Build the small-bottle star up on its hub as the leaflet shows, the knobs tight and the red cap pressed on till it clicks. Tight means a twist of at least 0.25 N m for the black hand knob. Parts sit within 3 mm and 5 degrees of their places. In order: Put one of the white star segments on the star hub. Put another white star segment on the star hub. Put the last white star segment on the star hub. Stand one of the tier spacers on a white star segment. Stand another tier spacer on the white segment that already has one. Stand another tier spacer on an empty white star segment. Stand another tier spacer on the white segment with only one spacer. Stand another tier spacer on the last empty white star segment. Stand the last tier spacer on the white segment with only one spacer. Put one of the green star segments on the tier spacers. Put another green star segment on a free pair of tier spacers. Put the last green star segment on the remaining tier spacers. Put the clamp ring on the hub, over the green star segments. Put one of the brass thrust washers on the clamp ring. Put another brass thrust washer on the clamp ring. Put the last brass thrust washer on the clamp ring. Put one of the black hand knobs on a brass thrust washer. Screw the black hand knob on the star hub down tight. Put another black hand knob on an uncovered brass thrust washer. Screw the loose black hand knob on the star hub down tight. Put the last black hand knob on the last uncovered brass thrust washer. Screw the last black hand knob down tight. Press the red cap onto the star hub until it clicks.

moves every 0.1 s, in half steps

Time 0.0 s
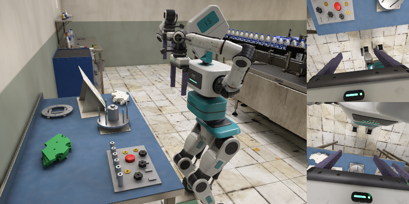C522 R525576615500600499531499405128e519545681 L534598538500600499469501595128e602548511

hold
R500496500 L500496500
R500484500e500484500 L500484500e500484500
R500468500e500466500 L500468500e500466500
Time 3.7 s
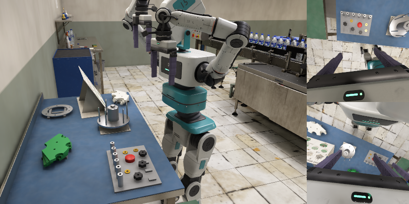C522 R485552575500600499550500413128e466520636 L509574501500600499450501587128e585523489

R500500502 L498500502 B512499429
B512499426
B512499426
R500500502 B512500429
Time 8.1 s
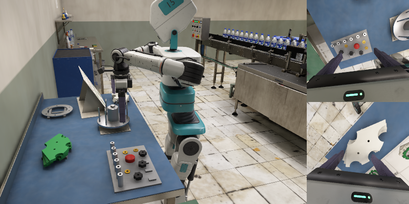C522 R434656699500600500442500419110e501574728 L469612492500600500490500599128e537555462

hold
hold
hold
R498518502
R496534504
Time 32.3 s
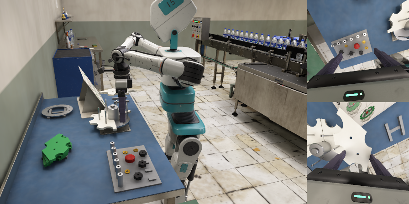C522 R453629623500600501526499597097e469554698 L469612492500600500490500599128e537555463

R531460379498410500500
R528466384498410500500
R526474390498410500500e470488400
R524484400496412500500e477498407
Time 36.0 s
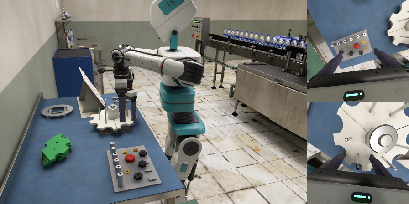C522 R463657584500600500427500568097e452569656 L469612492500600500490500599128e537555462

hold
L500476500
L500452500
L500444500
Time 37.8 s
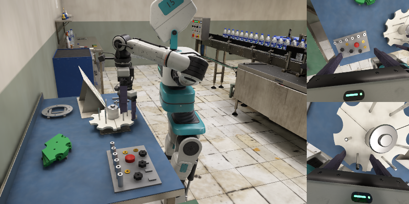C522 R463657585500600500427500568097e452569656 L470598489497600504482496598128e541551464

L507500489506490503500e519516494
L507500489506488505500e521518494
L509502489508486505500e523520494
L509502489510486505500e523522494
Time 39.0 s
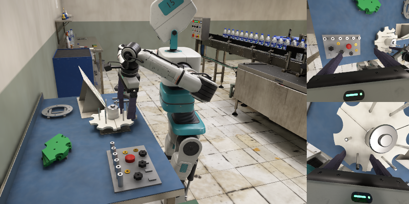C522 R463657584500600500427500568097e452569656 L472601487484595527460469586128e550569460

L485504525514496503500e486534495
L481504528514500503500e482532496
L481504532512502503500e476530498
Re502498500 L478500534512502501500e470526497
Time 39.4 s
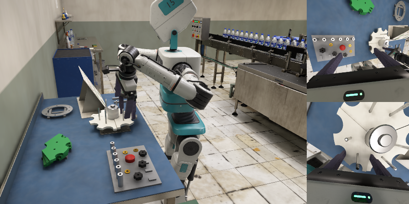C522 R463657584500600500427500568097e452569656 L468602493482591536460459582128e546576459

Re502500500 L476500536510506501500e464522498
Re502500500 L476502538506510501500e460516500
L476504538504510500500e458512500
Re500500502 L478504536500512498500e458504502
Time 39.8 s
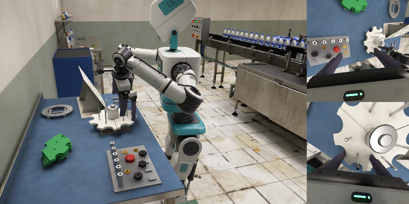C522 R463657584500600500427500569097e452569656 L463603501484589542465455582128e537581459

Re500502502 L478506534498516498500e455496503
L479506532494516497500e453490503
Re500502502 L481506530492516497500e455484507
Re500498502 L483504526490516497500e461478510
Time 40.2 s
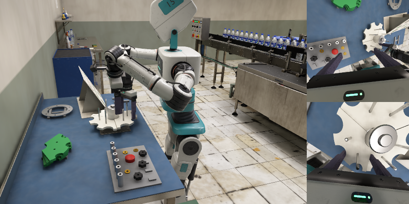C522 R463657584500600500427500568097e452569656 L459604508491591541474459587128e527578460

L484502520486514499500e463472510
L486498515484514498500e465470510
L487496511484512498500e469468511
L489496507484510498500e475462511
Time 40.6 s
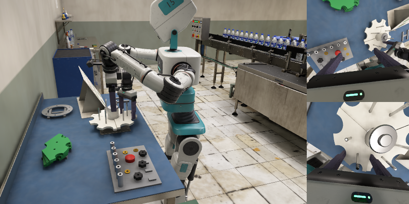C522 R463657584500600500427500568097e452569656 L455604512497595530484470594128e519572463

L490496501482508498500e479462512
L490494497482506498500e481464512
L492492495482506498500e485464512
L495490491484504500500e489462513
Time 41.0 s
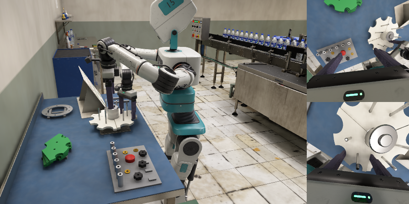C522 R463657584500600500427500568097e452569656 L453603512500599517489483598128e514564465

L495490489484504500500e493466511
L495490489486502501500e493470511
L497490488486500499500e495474510
L497490488488500499500e497474510
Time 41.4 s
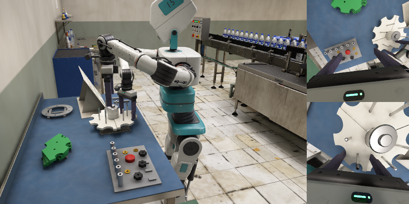C522 R463657584500600500427500568097e452569656 L452601509500600507490493599128e513557468

L497492490490500501500e499478508
L499494490492500501500e499484506
L501494492494500499500e502486504
L500496496496500500500
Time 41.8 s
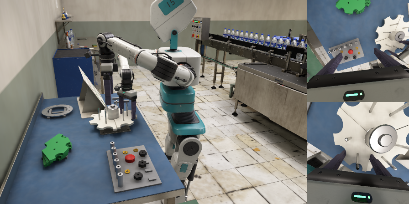C522 R463657584500600500427500568097e452569656 L452599507500600501490499599128e513553469

L500498498
hold
hold
hold
R500500500500500498514 L500522498500514500460
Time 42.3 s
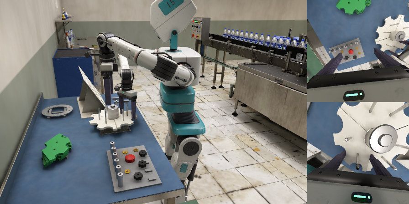C522 R463657585500600500427500568097e452569656 L452599507500600500491500600128e513553469

R500496500500500498511 L498548498500528500460
R500480500 L498578496500538500460
R500456504 L499602494500546500500
R496428522e509454531 L499618492500550500500e510540485
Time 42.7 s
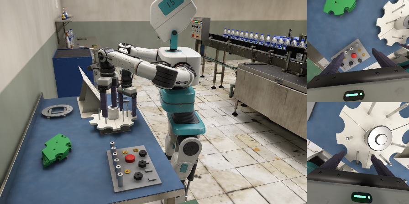C522 R463651585501600500427501568108e453567657 L452618506500600500522500598103e514560467

R491408545 L499624494500550500460e507536489
R488408575 L498618496500548502460e505534490
R485418601500500500500 L498608496502542502461
R484432619 L500586496502528500500
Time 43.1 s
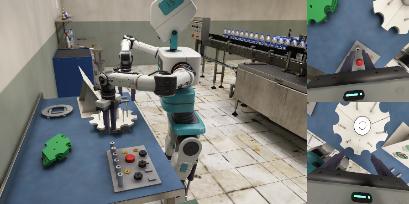C522 R460633600500600499427501568108e457557675 L451641505500600500550500586034e514567465

R481444627 L500564498500512500500
R480452631 L498538500500504502500
R480458633 L500520500
R480464635e578514605 L500508500
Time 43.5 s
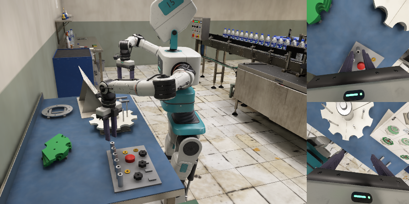C522 R456621631500600498427501568108e471557702 L451651504500600500556500583034e513571465

R478468636e583520595
R480470637e584528583
R480474637e581532569 L500500500
R478478634504500500500e577532556
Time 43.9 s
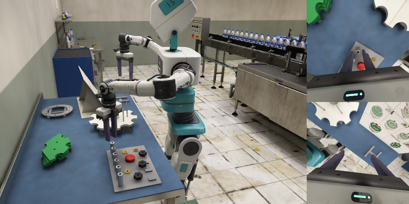C522 R452614660500600498427501568108e490563721 L451651504500600500556500583034e513571465

R479480626
R483486605
R488492579
R493496550
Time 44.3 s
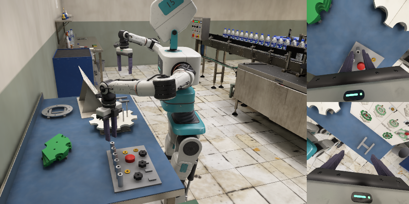C522 R449612679500600499427501568108e501568728 L451651505500600500556500583034e514571464

R495498526
R497498512
R500500504
hold
hold
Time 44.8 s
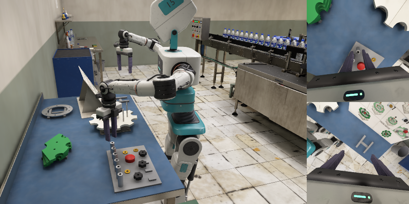C522 R449611683500600500427500568108e503569728 L451651504500600500555500583034e513571465

L502514498
L504528498498498500500
L504536498
L504536498
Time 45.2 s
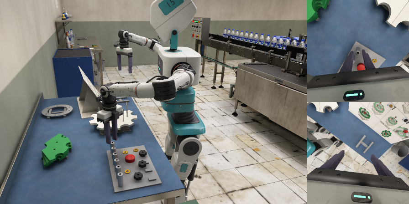C522 R449611683500600500427500568108e503569728 L452656504500600499555500584034e513572465

L502532498
L500528500
L500520500
L500512500502500500466
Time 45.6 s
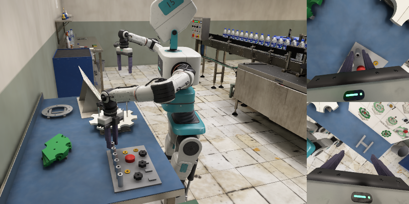C522 R449611683500600500427500568108e502569728 L452662504500600499555500584034e512574465

L500506500
L500502500500500500500
hold
hold
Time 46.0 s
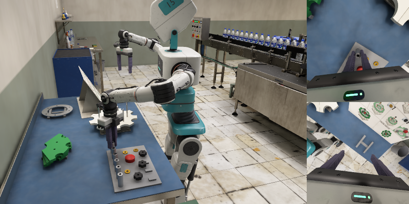C522 R449611683500600500427500568108e502569728 L452663504500600500555500584021e512574465

hold
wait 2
L500482500
L500460502
L497430506e508474499
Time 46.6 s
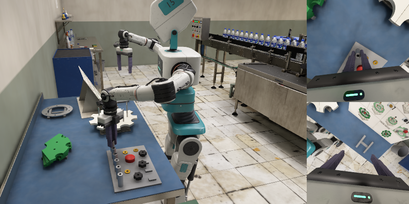C522 R449611683500600500427500568108e502569728 L452658504500600500555500584021e513573464

L498410518e500466504
L497404550e478462514
L494412580e455462525
L490428599e440458538
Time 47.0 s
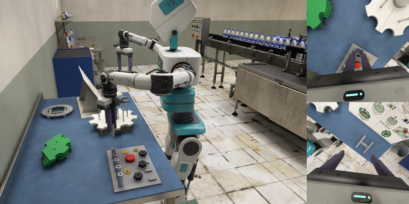C522 R449611683500600500427500568108e502569728 L451639514500600500555500584021e509565467

L488442611500498500500e431458549
L490454618e428458559
L489462622
L487468623
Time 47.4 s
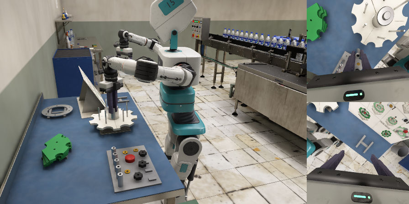C522 R449611683500600500427500568108e502569728 L449628539500600499554501584021e493556480

L487474625
L489478626502498500500e436472592
L489482626e443474599
L487488627e449482603
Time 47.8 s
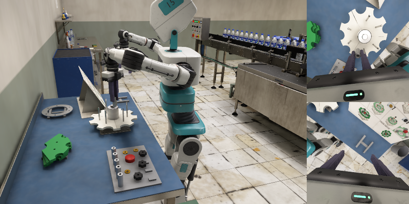C522 R449611683500600500427500568108e502569728 L447623567500600499553501585021e479550500

L489494626502500500500e455492606
L489498622e463498605
L488504611e472504600
L491514586e482508577
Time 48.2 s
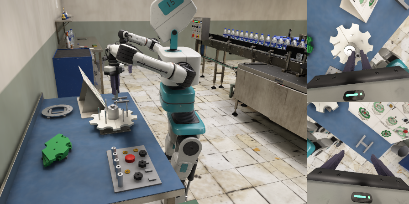C522 R449611683500600500427500568108e502569728 L444622593501600499553500585021e471550524

L492520555
L495520526
L497516508
L498508500
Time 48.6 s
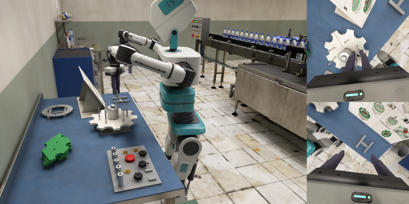C522 R449611683500600500427500568108e502569728 L444626601500600500553500585021e469552531

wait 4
L500500500
hold
hold
L498504498500498500500
L498508496
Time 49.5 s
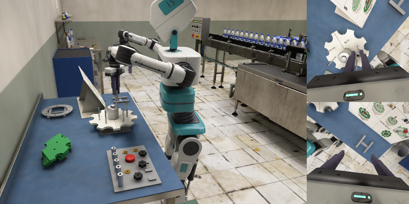C522 R449611683500600500427500568108e502569728 L443627601500600500553500585021e469552531

L498506496
L500504498
L500508500
L500518500
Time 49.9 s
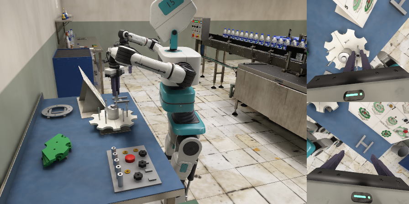C522 R449611683500600500427500568108e502569728 L443628600500600500552500585021e469553531

L500534500
L500548500
L500560500
L500566500e494524503
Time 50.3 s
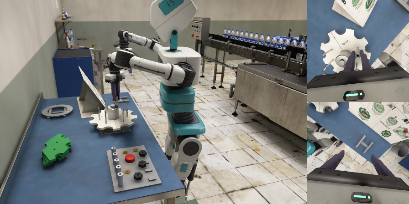C522 R449611683500600500427500568108e502569728 L443638600500600500552500585021e467558531

L500556500
L500538500
L500524500
L500516500
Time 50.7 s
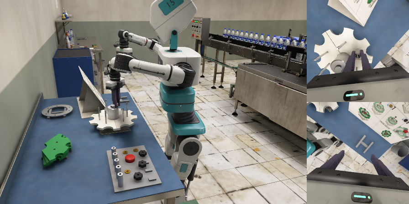C522 R449611683500600500427500568108e502569728 L443648600500600500552500585021e466562532

hold
L500502500
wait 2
L500500500500500500514
L500500500500500500510
hold
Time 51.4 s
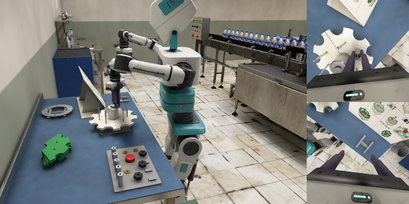C522 R449611683500600500427500568108e502569728 L443649600500600500552500585021e466563532

hold
hold
hold
L500490500
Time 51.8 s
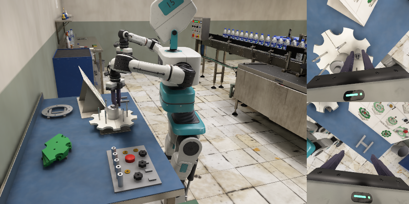C522 R449611683500600500427500568108e502569728 L443649600500600500552500585031e466563532

L500472500
L500446496
L501418492
L503404472500500500503e519448470
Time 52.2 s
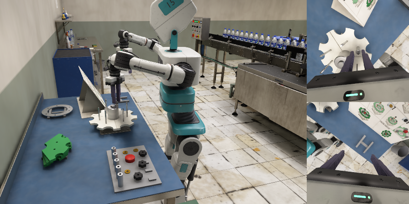C522 R449611683500600500427500568108e502569728 L443638599500600500552500585031e468557530

L506406438
L512426407
L514454385
L515480375498502498500e546492390
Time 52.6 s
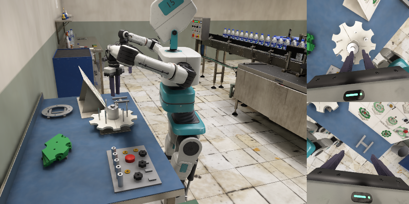C522 R449611683500600500427500568108e502569728 L445622581499600500552500585034e474550512

L515498371e551502393
L517512371e557516395
L515522371e563526400
L515528373e568530407
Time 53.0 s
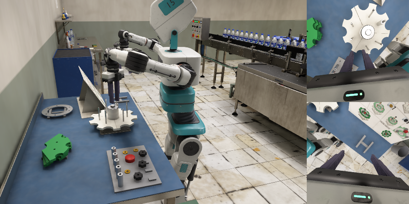C522 R449611683500600500427500568108e502569728 L449623553499600500553500585034e487552489

L515534375e571532417
L515538375498502500500e574538425
L515542377e577540434
L515544379e578540444
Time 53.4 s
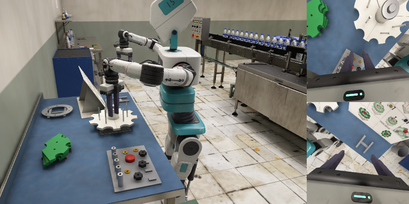C522 R449611683500600500427500568108e503569728 L452631526500600500554500584034e503561471

L514548381e575542454
L514552387e570538463
L513554393
L511552411
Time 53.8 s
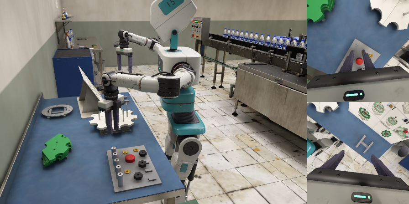C522 R449611683500600500427500568108e503569728 L454641504500600500554500584034e519569463

L507546436
L502536464
L501524486500502500500
L500512496
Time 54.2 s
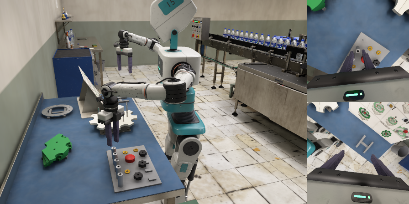C522 R449611683500600500427500568108e503569728 L456650492500600500554500584034e523573461

L500506500
hold
hold
hold
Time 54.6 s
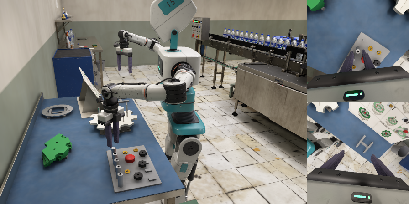C522 R449611683500600500427500568108e503569728 L456651492500600500555500584034e523573461

hold
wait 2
L500518500
L502536500
L502544500
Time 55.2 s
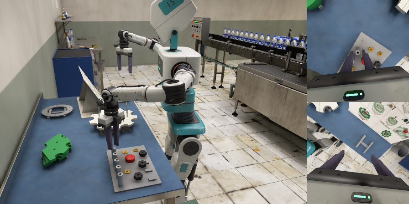C522 R449611683500600500427500568108e503569728 L456656492500600500555500584034e523574461

L500542500
L500532500
L500520500500500500466
L500510500
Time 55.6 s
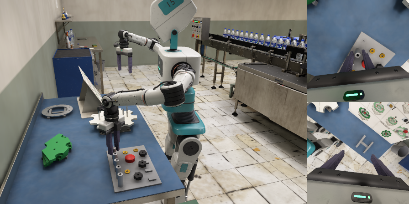C522 R449611683500600500427500568108e503569728 L456662492500600500555500584034e521575461

hold
hold
hold
hold
